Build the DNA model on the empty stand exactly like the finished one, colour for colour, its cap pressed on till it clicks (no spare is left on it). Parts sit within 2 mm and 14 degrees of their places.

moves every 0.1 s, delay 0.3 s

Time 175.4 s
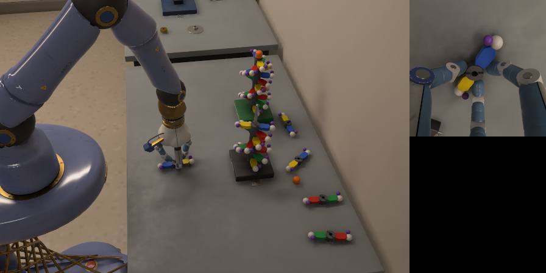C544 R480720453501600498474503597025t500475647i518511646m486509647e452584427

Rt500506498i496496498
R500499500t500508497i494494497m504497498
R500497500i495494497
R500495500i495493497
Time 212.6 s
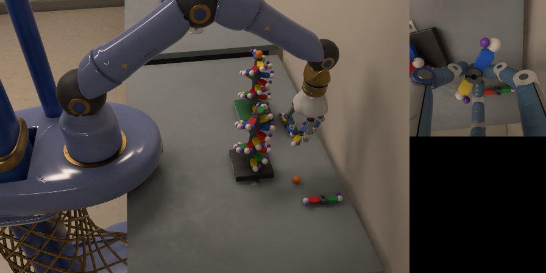C544 R565692455496600501585504447018t500478646i512508644m488508644e496594445

R493463500500481502500t499513494i501495499
R490466500500482503500
R483469500501483503500
R475473499501484502500t499513494m504489496
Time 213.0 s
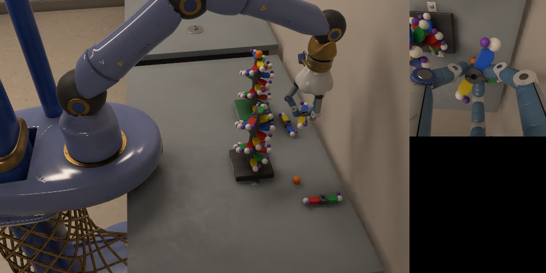C544 R563674454494600500596506472018t500478646i513508644m488508644e491588443

R468478498500486502500
R467483497500488502500
R469490497501490502500
R471497497501493502500
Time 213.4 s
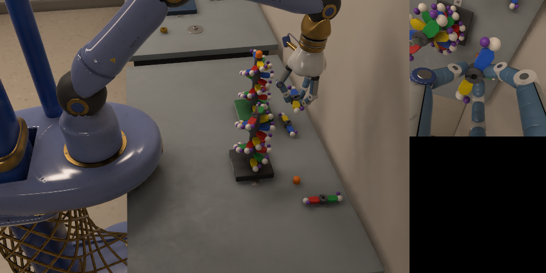C544 R555662454491600499600508497018t500478646i513508644m489508644e484580441

R473501497500495502500
R476502498500496501500
R480502499500497501500
R484503499t499511495i502496500m502491497
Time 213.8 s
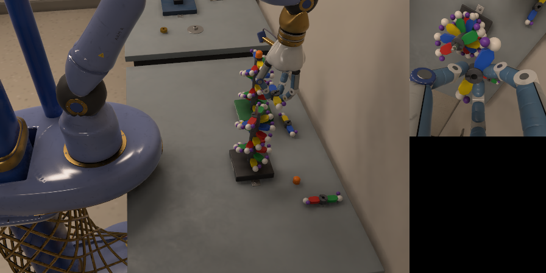C544 R542658452490599498599510510018t500478646i513508644m489508644e473572439

R489505500t500510496i503497501m501493498
R494505500t500509496
R497504499t500511496
Rt500511495i502497500
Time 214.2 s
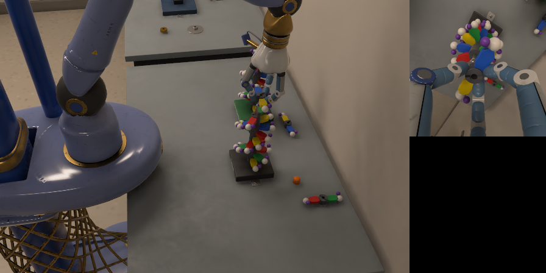C544 R534660452489599498598511514018t500478646i513508645m489508644e466568439

hold
hold
R500501501502499500500
R501502501503499499500
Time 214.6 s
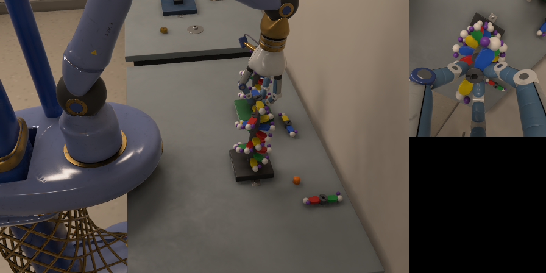C544 R533661451489599498598511514019t500478646i514508645m489508644e465568439

R501504500503499499500
R500505500503500499500
R500506500
R500506500
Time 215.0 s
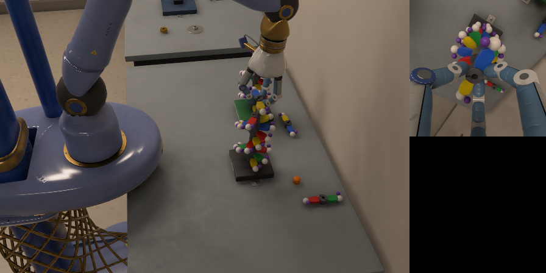C544 R533662452490599500598510515019t500478646i514509645m489508644e465568438

R499506500
R499505500
hold
R500501500
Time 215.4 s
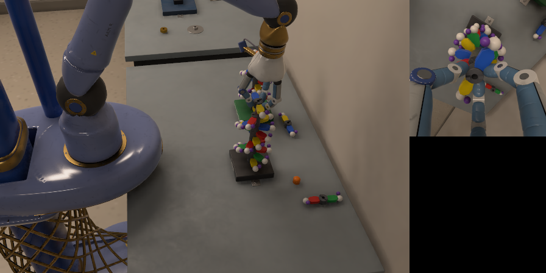C544 R533665452490600502598509515019t500478646i514509645m489508644e466568438

Ri501496499m502492497
Rt500510496m501492498
Rt500512495i499495499m502491497
R500501499501499500500t500513494i498494498m504490496
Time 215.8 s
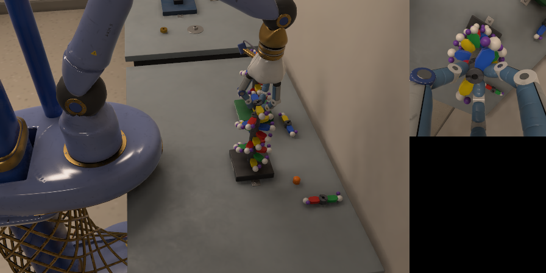C544 R533665452490600502598509515019t500478646i514509645m489508644e466568438

R499501499502499499500t500513495
R499502499m503490497
R499501499501500499500t500509497i503497501m500493499
R500502500
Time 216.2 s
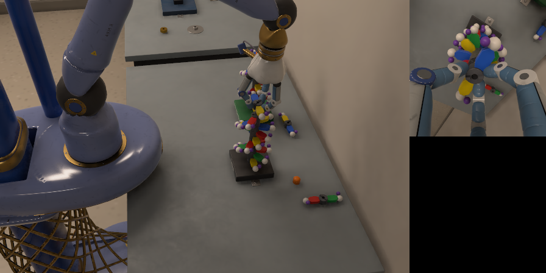C544 R533666452491600503598509516018t500478646i513508645m489508644e466568438

R500502500t500511495
R500502500i502497500
R500502500
R500502500
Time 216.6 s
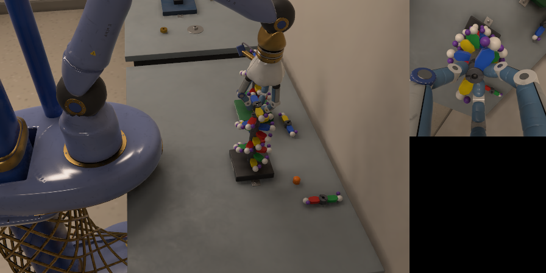C544 R533667452492600505598507516019t500478646i514509645m489508645e465568437

R500502500
hold
hold
hold
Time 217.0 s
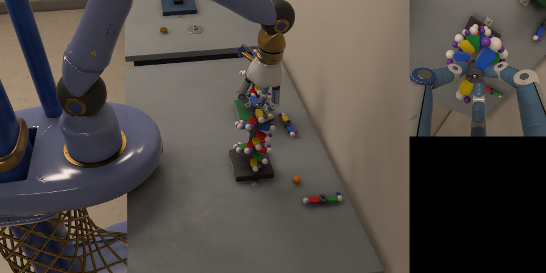C544 R533668452492600504598508516019t500478646i514509645m489508645e466568437

R500502500
R500504500499500500500
R500504500
R500504500
R500503499
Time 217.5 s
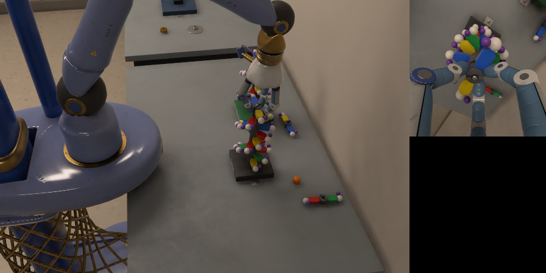C544 R532668451492600504598508516019t500478646i514509645m489509645e466568437

R500503499
hold
hold
hold
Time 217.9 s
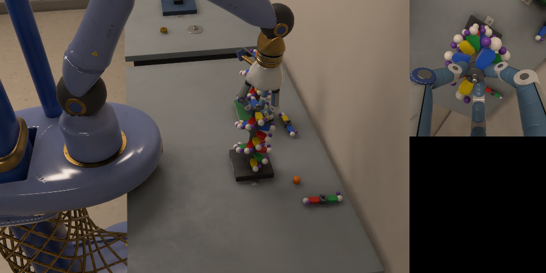C544 R533670451492600504598508516019t500478646i514509645m489508645e467569437

Rt500506498i503497500m499495499
Rt500505498i503499500m497496500
Rt500504499i504500501m496497501
Rt500503499i503500501m497498501
Rt500501499i501500500m499499500
Rt500500499i500499500m500500499
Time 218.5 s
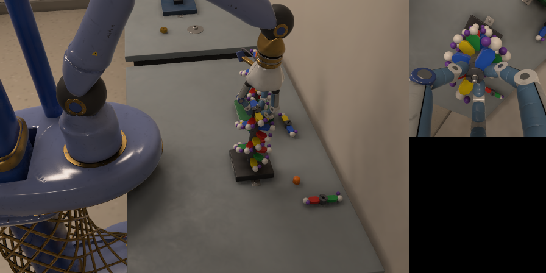C544 R533670451492600504598508516019t500478646i514509645m489509645e467569437

Rt500499500i501500500m499500500
Rt500498500i502500500m498501500
Rt500498500i503501500m497501500
Rt500495500i507503500m492504501
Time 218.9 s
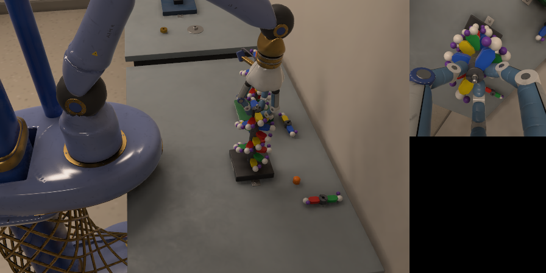C544 R533670451492600504598508516021t500476646i515510645m489509645e467569437

Rt500495500i511505501m486506501
Rt500497500i512505501m485506501
Ri505502501m492503501
Rm498500501
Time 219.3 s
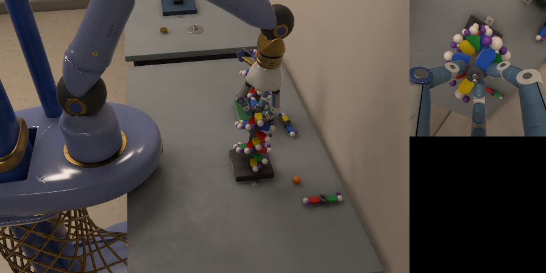C544 R533670451492600504598508516027t500474646i517511645m486511645e467569437

hold
hold
hold
R500495500
R501489500
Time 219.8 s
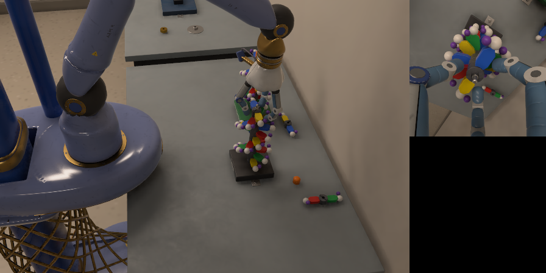C544 R533670451492600504598508516044t500470646i526515646m474515646e467569437

R502484498499500500500
R505483494
R511487484499500499500
R517494474
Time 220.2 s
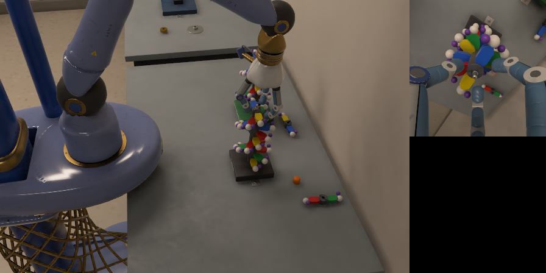C544 R533667451492600503598508516043t500470646i526515646m474515646e466568437

R522497468499500498500
R526500466499501498500
R528511475498505498500
R529524486498510498500
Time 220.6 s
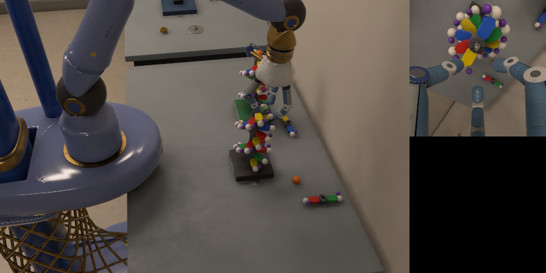C544 R538663443493600502599507516043t500470646i526515646m474515646e467569436

R526533497498513498500
R522538503499514498500e526519500
R517541505499513498500
R515543504500512498500
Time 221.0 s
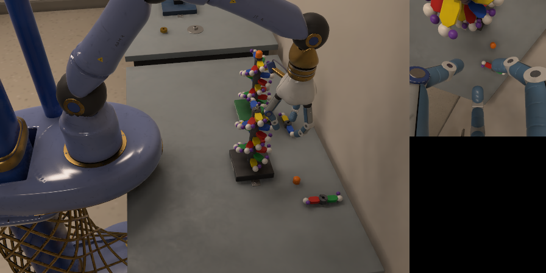C544 R550669434495600501600505506043t500470646i526515646m474515646e476575433

R514544503500510499500
R513543501500509499500
R510541501500507499500
R507538502500505499500
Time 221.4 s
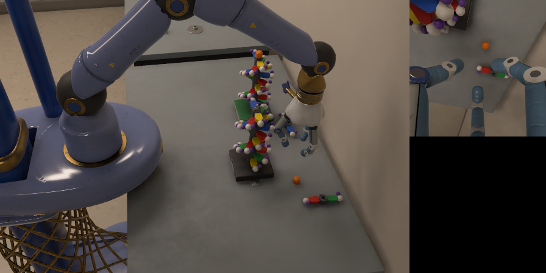C544 R558687436496600501599504487043t500470646i526515646m474515646e488583433

R505535502500503499500
R503533502500502499500
R501528501
R500523500
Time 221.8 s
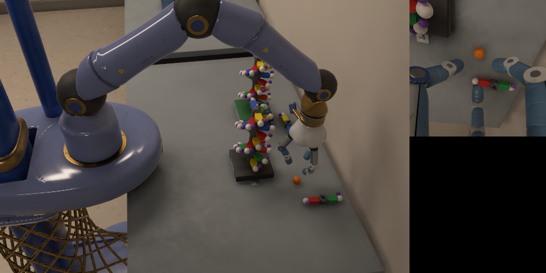C544 R562704436496600501598504478043t500470646i526515646m474515646e497594434

R500519500
R501516500
R500511500
R500507500
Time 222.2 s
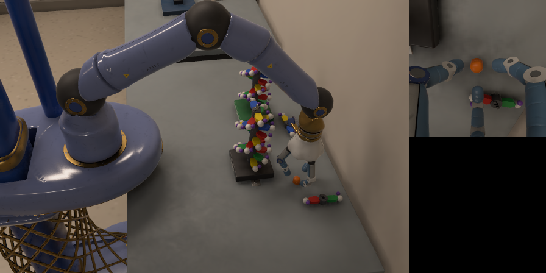C544 R563716436497600501597503477043t500470646i526515646m474515646e501601435

R500504500
hold
hold
Rt500502500i498499500m502499500
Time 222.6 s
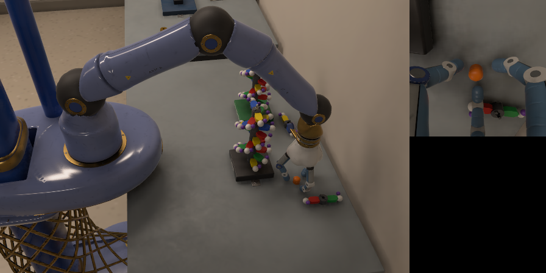C544 R563720437497600501597503477043t500470646i526515646m474515646e503604435

Rt500504500i496498500m504498500
Rt500504500m504498500
Rt500504500i496498500m504498500
Rt500504500i496498500m504498500
Rt500504500i496498500m504498500
Rt500504500i496498500m504498500
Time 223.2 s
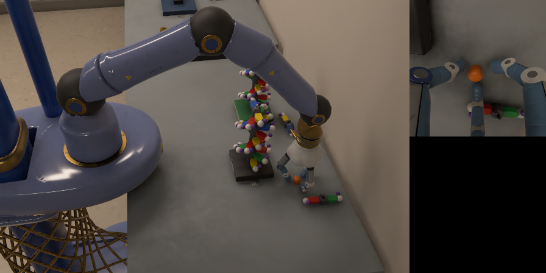C544 R563721436497600501597503477036t500474646i523513646m477513646e503604435

Rt500504500i496498500m504498500
Rt500504500i496498500m504498500
Rt500504500i496498500m504498500
Rt500504500i496498500m504498500
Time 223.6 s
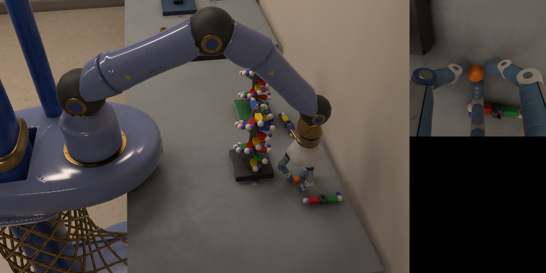C544 R563721436497600501597503477026t500479646i518511646m482511646e503604435

Rt500504500i496497500m504497500
Rt500500499i499499499m501499499
Rt500504498i494496497m506496497
Rt500508496i489494494m511494494
Rt500511495i487493492m513493492
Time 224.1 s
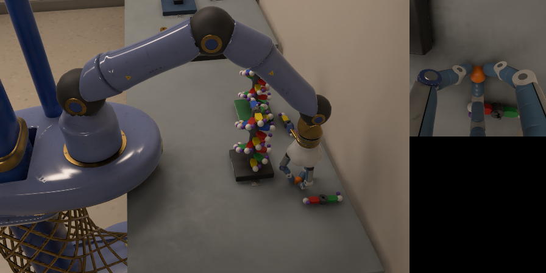C544 R563720437497600501597503477017t500484647i515509647m486508647e503604435

Ri487493493
Ri488493493m512493493
hold
hold
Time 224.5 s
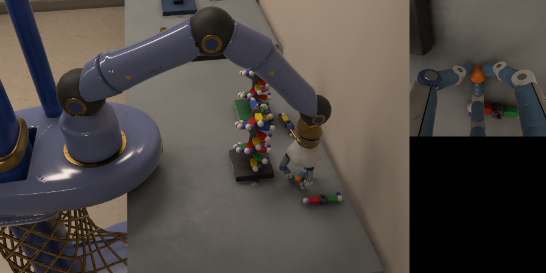C544 R563721437497600501597503477014t500484646i513508646m487508646e503604435

R500495500
R499489500
R499483499
R500478499
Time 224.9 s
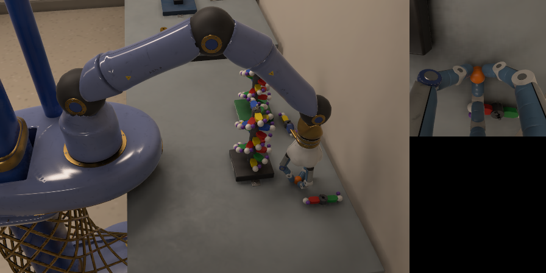C544 R563720437497600501597503477014t500485646i513508646m487507645e503604435

R500472499
R500466499
R499462500500499500500
R498459502500497501500
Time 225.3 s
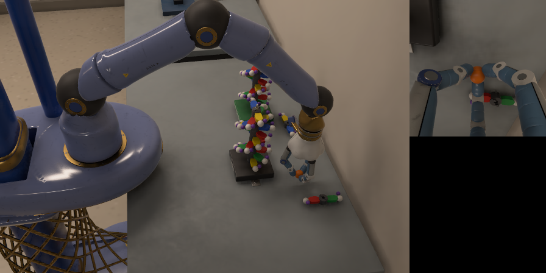C544 R563712436497600501597503477014t500485646i513508646m487507645e501600435

R496457503500496501500
R494456503500495500500
R491456504500493500500
R490457506500492501500m511493494
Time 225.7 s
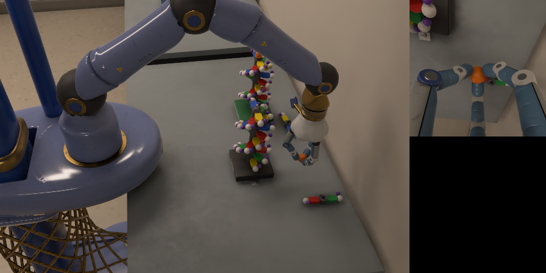C544 R562696437497600501598503480014t500485646i513507646m487507645e495592435

R488459506500491501500
R484460507500490501500
R479463509501489501500
R476468512501488501500
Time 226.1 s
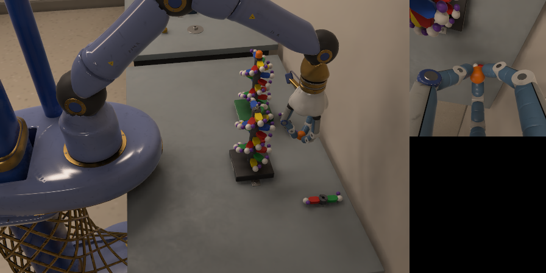C544 R558677438498600501599502490014t500485646i513507646m487507645e486582435

R475477513500488501500
R475486515500489501500
R475493514501490500500
R475498513501492500500
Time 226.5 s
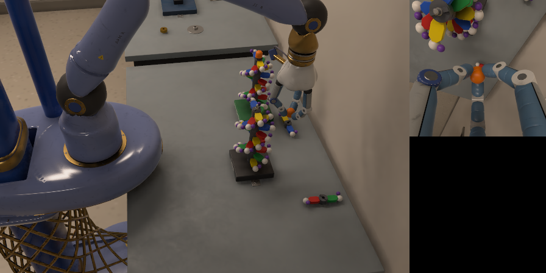C544 R549662442498600501600502507014t500485646i513507646m487507645e475574436

R477500511500494501500
R481500509500496501500
R484501507
R487502506
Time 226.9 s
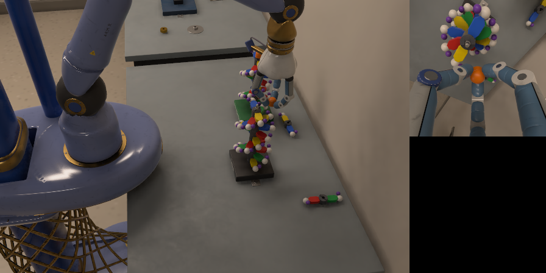C544 R539660448498600501598502521014t500485646i513507646m487507645e465568437

R492503505500499500500
R495504503
R498503501500500501500
hold
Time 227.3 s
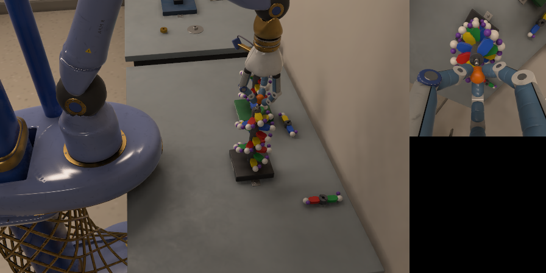C544 R532660451497600501597502523014t500485646i513507646m487507645e460566438

hold
hold
R499501500
R500502500500500499500i489493494m510492494
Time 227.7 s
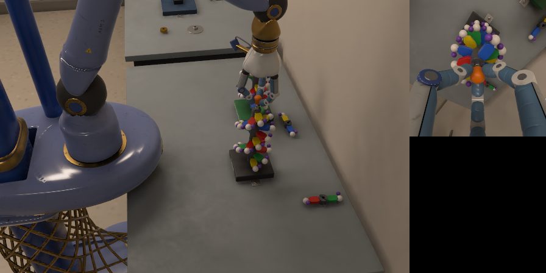C544 R531661451497600501597503524014t500485646i513507646m487507645e460566438

R500503500
R500503500
R500503500
R500503500499500499500
R500503500
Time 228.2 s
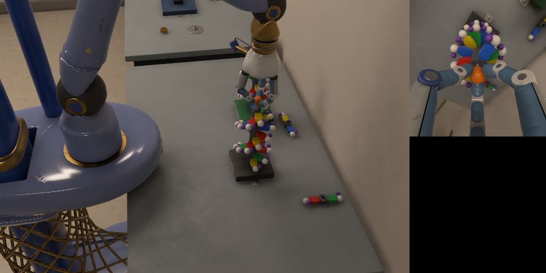C544 R531662451498600501597502524014t500485646i513507646m487507645e460565438

R500502500
R500503499
hold
R499501500500500499500
